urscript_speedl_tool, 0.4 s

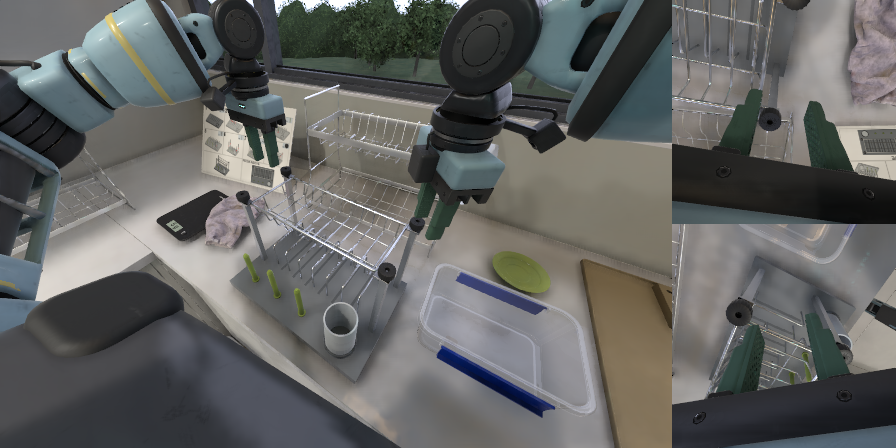R 139 226 249, 1 100 0, 8 0 -100, 38. L -151 224 449, 0 100 0, -80 0 60, 38. Base. Head 26 43. Camera 1354, 0 68 73, 100 0 0

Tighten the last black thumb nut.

speedl(in_tool([-0.044, 0.175, 0.001, 0.00, 0.00, 0.00]), a=5) # right
rq_move(168) # right
speedl(in_tool([0.184, 0.023, 0.001, 0.00, 0.00, 0.00]), a=5) # left
rq_move(166) # left
set_base([0.000, 0.000, 0.000])
set_head([0.00, 0.00])
